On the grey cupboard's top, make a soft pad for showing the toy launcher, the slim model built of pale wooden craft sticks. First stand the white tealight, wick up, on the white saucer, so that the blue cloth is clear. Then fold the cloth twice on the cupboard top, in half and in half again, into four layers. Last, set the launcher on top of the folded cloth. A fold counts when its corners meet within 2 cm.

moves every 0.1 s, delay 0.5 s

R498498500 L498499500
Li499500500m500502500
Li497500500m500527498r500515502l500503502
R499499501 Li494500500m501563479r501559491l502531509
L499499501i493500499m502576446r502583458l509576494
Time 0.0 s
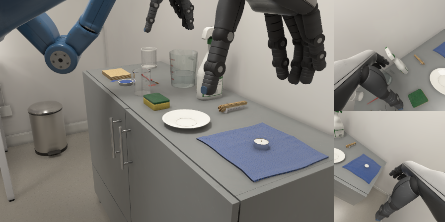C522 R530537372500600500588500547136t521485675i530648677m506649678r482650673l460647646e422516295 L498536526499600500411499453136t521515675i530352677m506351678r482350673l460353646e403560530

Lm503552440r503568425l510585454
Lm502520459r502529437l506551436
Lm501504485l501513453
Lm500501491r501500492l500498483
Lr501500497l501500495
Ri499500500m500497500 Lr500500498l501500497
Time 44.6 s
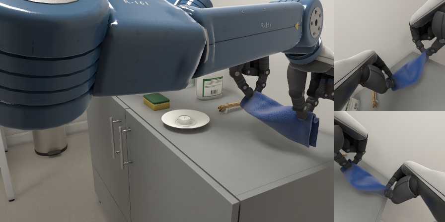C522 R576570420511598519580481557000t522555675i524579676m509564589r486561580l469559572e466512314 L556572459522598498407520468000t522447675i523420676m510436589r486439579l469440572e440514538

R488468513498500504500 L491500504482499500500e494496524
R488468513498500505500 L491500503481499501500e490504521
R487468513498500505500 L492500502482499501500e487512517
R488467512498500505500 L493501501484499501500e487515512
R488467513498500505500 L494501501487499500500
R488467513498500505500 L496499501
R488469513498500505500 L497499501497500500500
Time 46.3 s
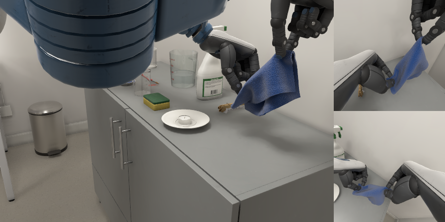C522 R564537432495599511582498557000t522555675i524578676m509564589r486561580l469559572e478506322 L551573457521588458408503461000t522447675i523421676m510436589r486439579l469440572e432520553

L492499511494500497500t500507501i499493501m500505506r500502506l501502505
L490501516491500496500t499515501i498484501m499502513r500503511l501502507
R498498502 L491500517490500495500t499516501i498483501m499501508r500502507l501503509
L490501515490500495500i499489501m500500505
L491500514491500495500t500504501m500500503r500500503e481512515
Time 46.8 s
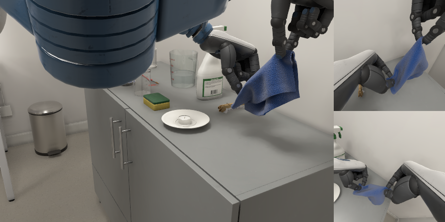C522 R564537432495599511582498557000t522555675i524578676m509564589r486561580l469559572e478506322 L551573457521588457408503461000t522447675i523421677m510436589r486439580l469441573e431521554

R499498499 L493500509494500496500m500500503l500500502
Lm500500503r500500503
L498499500i500501500m500499503r500501502
hold
L499499501
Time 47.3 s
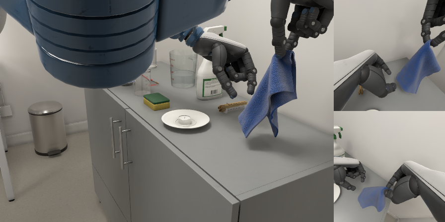C522 R564537433495599511582498557000t522555675i524578676m509564589r486561580l469559572e478506322 L548573464527580446408504460022t521464676i521403678m509439601r486442589l470445583e420528564

hold
hold
hold
hold
hold
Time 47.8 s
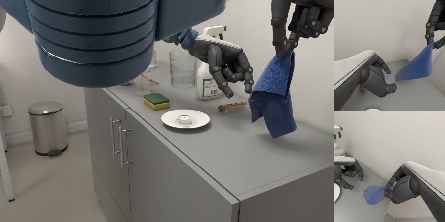C522 R564537432495599511582498557000t522555675i524578676m509564589r486561580l469559572e478505322 L547573465529577443409505460023t521465677i521402678m509438605r486443593l470445585e418529565

hold
hold
hold
hold
hold
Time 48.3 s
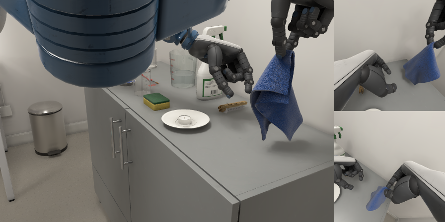C522 R564537432495599511582498557000t522555675i524578676m509564589r486561580l469559572e478505322 L547573465529577443409505460023t521465677i521402678m509438605r486443593l470445585e418529565

hold
hold
hold
hold
hold
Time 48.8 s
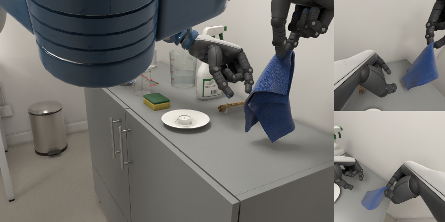C522 R564537432495599511582498557000t522555675i524578676m509564589r486561580l469559572e478505322 L547573465529577443409505460023t521465677i521402678m509438605r486443593l470445585e418529565

hold
hold
hold
hold
hold
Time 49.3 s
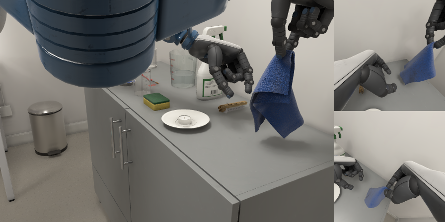C522 R564537432495599511582498557000t522555675i524578676m509564589r486561580l469559572e478505322 L547573465529577443409505460023t521465677i521402678m509438605r486443593l470445585e418529565

hold
hold
hold
hold
hold
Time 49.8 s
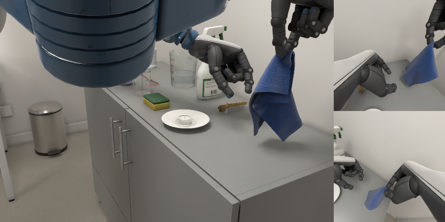C522 R564537432495599511582498557000t522555675i524578676m509564589r486561580l469559572e478505322 L547573465529577443409505460023t521465677i521402678m509438605r486443593l470445585e418529565

hold
hold
hold
hold
hold
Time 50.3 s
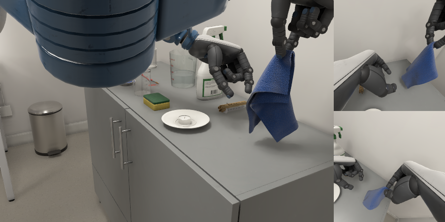C522 R564537432495599511582498557000t522555675i524578676m509564589r486561580l469559572e478505322 L547573465529577443409505460023t521465677i521402678m509438605r486443593l470445585e418529565

hold
hold
hold
hold
hold
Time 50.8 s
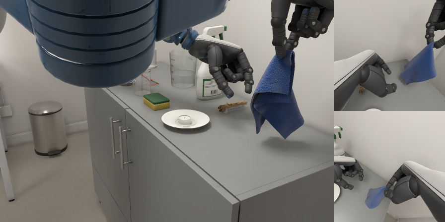C522 R564537432495599511582498557000t522555675i524578676m509564589r486561580l469559572e478505322 L547573465529577443409505460023t521465677i521402678m509438605r486443593l470445585e418529565

hold
hold
hold
hold
hold
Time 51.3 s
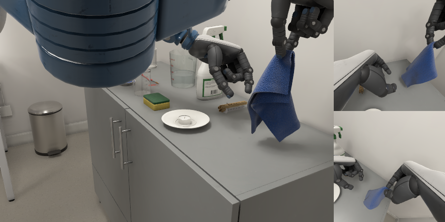C522 R564537432495599511582498557000t522555675i524578676m509564589r486561580l469559572e478505322 L547573465529577443409505460023t521465677i521402678m509438605r486443593l470445585e418529565

hold
hold
hold
hold
hold
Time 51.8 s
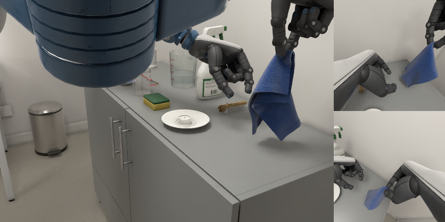C522 R564537432495599511582498557000t522555675i524578676m509564589r486561580l469559572e478505322 L547573465529577443409505460023t521465677i521402678m509438605r486443593l470445585e418529565

hold
hold
hold
hold
hold
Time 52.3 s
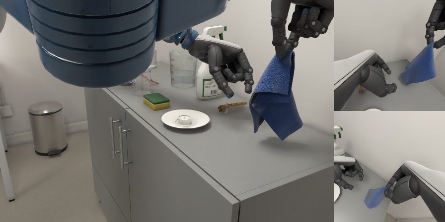C522 R564537432495599511582498557000t522555675i524578676m509564589r486561580l469559572e478505322 L547573465529577443409505460023t521465677i521402678m509438605r486443593l470445585e418529565

hold
hold
hold
hold
hold
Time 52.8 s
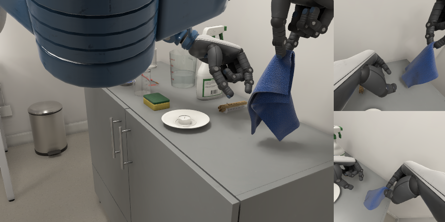C522 R564537432495599511582498557000t522555675i524578676m509564589r486561580l469559572e478505322 L547573465529577443409505460023t521465677i521402678m509438605r486443593l470445585e418529565

hold
hold
hold
hold
hold
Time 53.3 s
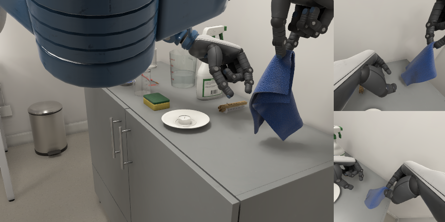C522 R564537432495599511582498557000t522555675i524578676m509564589r486561580l469559572e478505322 L547573465529577443409505460023t521465677i521402678m509438605r486443593l470445585e418529565

hold
hold
hold
hold
hold
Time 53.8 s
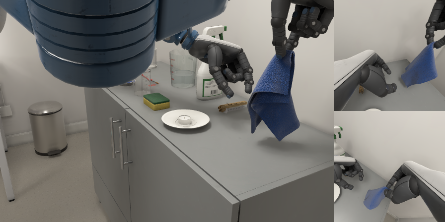C522 R564537432495599511582498557000t522555675i524578676m509564589r486561580l469559572e478505322 L547573465529577443409505460023t521465677i521402678m509438605r486443593l470445585e418529565

hold
hold
hold
hold
hold
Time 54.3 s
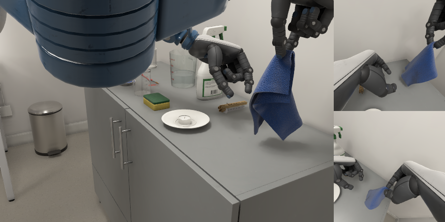C522 R564537432495599511582498557000t522555675i524578676m509564589r486561580l469559572e478505322 L547573465529577443409505460023t521465677i521402678m509438605r486443593l470445585e418529565

hold
hold
hold
hold
hold
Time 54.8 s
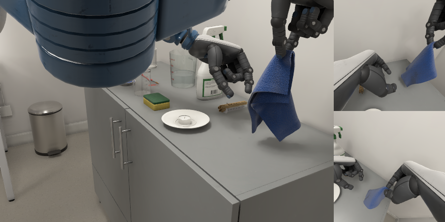C522 R564537432495599511582498557000t522555675i524578676m509564589r486561580l469559572e478505322 L547573465529577443409505460023t521465677i521402678m509438605r486443593l470445585e418529565

hold
R498494499500505500500 L499498496498496498500t501498500i500502500
R498490498500511500500 L501497492495491496500t501496499i500503499
R498485497500516500500 L501497487493487495500t501492498i501507498m500500498r500499498l501500498
R498484496500518500500 L502496486493485493500t500499500i500501500m499500500r500500501l501500500
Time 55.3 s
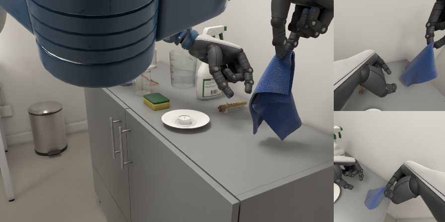C522 R564537432495599511582498557000t522555675i524578676m509564589r486561580l469559572e478505322 L547573465529577443409505460023t521465677i521402678m509438605r486443593l470445585e418529565

R498483497499519500500 L502496484493484493500r500500501e491532463
R498484497499519500500 L502496484492484492500i499498501l500500501e492530460
R498483498499518500500 L503496485492483492500t500502500m500500501e492528458
R498483497499518500500 L503497485492483492500t500501500
R497483497498518500500 L503496484493483493500
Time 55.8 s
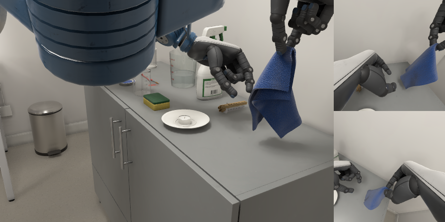C522 R564534431496599512590498543000t522555675i524578676m509564589r486561580l469559572e478505322 L548572462539572442414506449015t522459676i522407677m509438604r486443592l470445584e415539557

R498483497498519500500 L502496483493483493500e501513457
R498484498498519500500 L503496483492483492500e508504464
R498484498499518501500 L503497484492483492500e513497467
R498484498499518501500 L504497484493484493500e515494466
R498484497498518501500 L503495483493484493500e517491466
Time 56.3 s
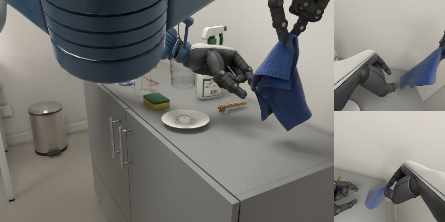C522 R564525429501599513600498509000t521555675i524578676m509564589r486561580l469559572e482505326 L552570454564558449434507425019t521462677i522405678m509439605r486443594l470445585e410553538

R497486498498516500500 L502495485494486494500e519488470
R498488499498512500500 L501495488495489495500e518486477
R498492500499507501500 L501496494e513489486
R498496501499503501500 L500498498499498499500e506495492
L499499501i501500500e503498496
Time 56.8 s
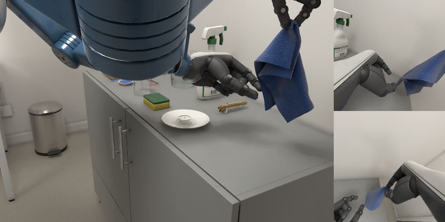C522 R564518428505599512598498479000t521555675i524578676m509564589r486561580l469559572e488507334 L555568448581544461455503411019t521462677i522405678m509439605r486443594l470445585e415552522

Le503498497
hold
Li499501500
hold
hold
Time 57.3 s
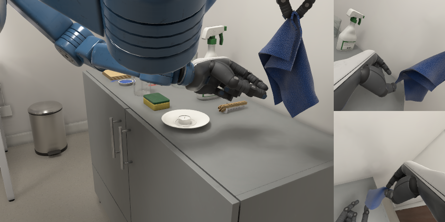C522 R564515427506599511594498465000t520555675i524578676m509564589r486561580l469559572e491507339 L556567444588537469467500406019t521462677i522405678m509439605r486443594l470445585e419549517

hold
hold
hold
hold
hold
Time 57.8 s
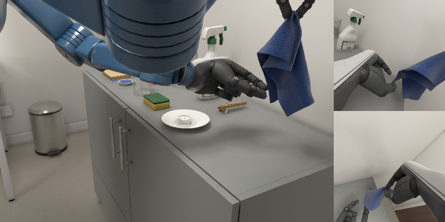C522 R564515427506599510594498465000t520555675i524578676m509564589r486561580l469559572e491507339 L556567444587538469467500406019t521462677i522405678m509439606r486443594l470445585e419549517

hold
hold
hold
hold
hold
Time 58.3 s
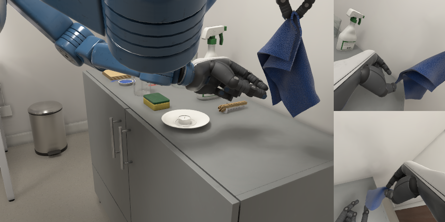C522 R564515427506599510594498465000t520555675i524578676m509564589r486561580l469559572e491507339 L556567444587538469467500406019t521462677i522405678m509439606r486443594l470445585e419549517

hold
hold
hold
hold
hold
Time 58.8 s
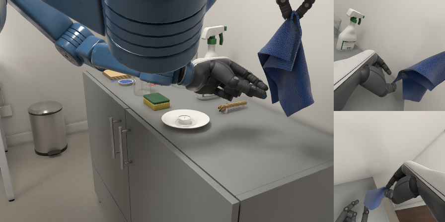C522 R564515427506599510594498465000t520555675i524578676m509564589r486561580l469559572e491507339 L556567444587538469467500406019t521462677i522405678m509439606r486443594l470445585e419549517

hold
hold
hold
hold
hold
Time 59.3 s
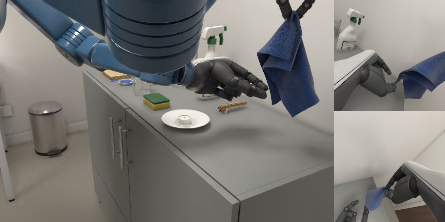C522 R564515427506599510594498465000t520555675i524578676m509564589r486561580l469559572e491507339 L556567444587538469467500406019t521462677i522405678m509439606r486443594l470445585e419549517

hold
hold
hold
hold
hold
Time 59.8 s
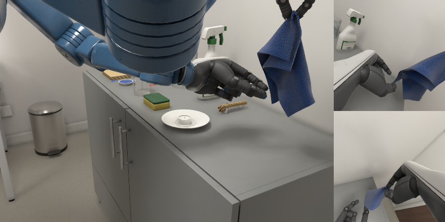C522 R564515427506599510594498465000t520555675i524578676m509564589r486561580l469559572e491507339 L556567444587538469467500406019t521462677i522405678m509439606r486443594l470445585e419549517

Lm499500500
hold
hold
hold
Li501500500
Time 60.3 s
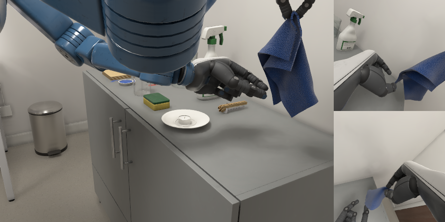C522 R564515427506599510594498465000t520555675i524578676m509564589r486561580l469559572e491507339 L556567444587538469467500406019t521462677i522405678m509439606r486443594l470445585e419549517

Lt500499500i501502500
L502501498t500495500i501505500e506495495
L507503496t500497499i500503499e511490492
L510505494t500499500i500501500e516485491
L511505494t500498500i500501500e515486490
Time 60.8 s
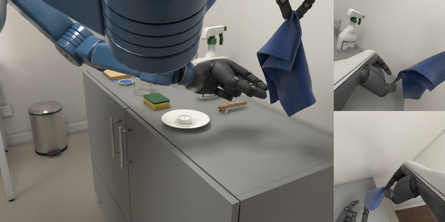C522 R564515427506599510594498465000t520555675i524578676m509564589r486561580l469559572e491507339 L556567444587538469467500406019t521462677i522405678m508439605r486443594l470445585e419549517

L510505493500500501500t500496499i500504499m499500499r500500499l500500499e512489487
L509504494t500501500i499500500m499499500r499500500l501500500
L505502497t500501500i499500500
L501500499t500496499i501504499m500500499r500500499l500500499
Lt501489498i502511497m500500495r500500496l500500496
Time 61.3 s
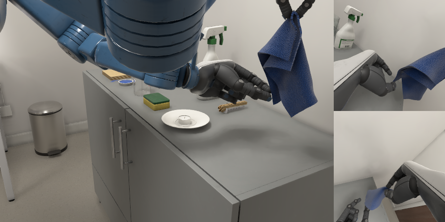C522 R564515427506599510594498465000t520555675i524578676m509564589r486561580l469559572e491506339 L561569441588537469467500406013t522458676i523409678m508439605r486443594l470445585e423545515

Lt501488497i502512496m499500495r500500496l501500496
Lt499505501i499494501m499500503r500500502l500500502
Li499491503m500500503r500500503l500500503
Lt499506502i498493502m501500504
Lt500495499i499504499m501500498r500499498l501499498
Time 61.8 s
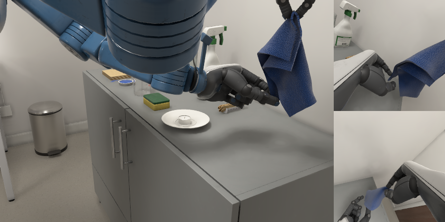C522 R564515427506599510594498465000t520555675i524578676m509564589r486561580l469559572e491507339 L563571440587538470467500406005t522453675i525414677m507438603r486443592l470445583e425543511

Lt500499500i498499500m500500501r500500501l501500501
Lt500498501i499501501m500500501
Lt500499501
Li499504500m501500501
Lt500499500i499501500
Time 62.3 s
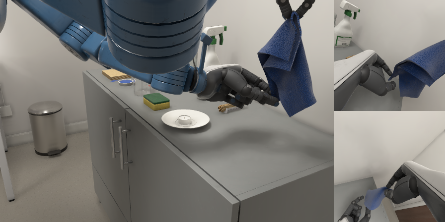C522 R564515427506599510594498465000t520555675i524578676m509564589r486561580l469559572e491507339 L563571440587538469467500406008t521454676i524412677m508438604r486443592l470444584e425543511

Lt501495499i501506499m500500499r500500498l500500498
Lt500500501i501501500m499500500r500499500l500500499
Lt500499500i500501500
Lt500495499i500505499m500500498r500500499l500500499
Lt500497500i500502500m500499500r500501500l500500501
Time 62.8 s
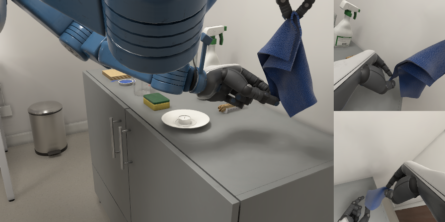C522 R564515427506599510594498465000t520555675i524578676m509564589r486561580l469559572e491507339 L563571440587538469467500406004t521452676i522414678m509439605r486443594l470445585e425543511

Lt500497500i500503500m501500501r500500501
Lt499498501i499502501r500500501
Lt500496500
Lt500496500i500504500
Lt500495500i501506500
Lt500495500
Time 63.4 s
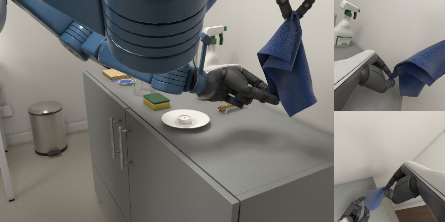C522 R564515427506599510594498465000t520555675i524578676m509564589r486561580l469559572e491507339 L563571440587538469467500406000t522447676i523419678m508438604r486443593l469445584e425543511

Lt500493499i501508498
Lt500495498i501506498
Lt501490497i502511497m500500498r500500498l501500498
Lt501485495i503517495m500501495r500500496l501499496
Lt501481494i503519494r500500496
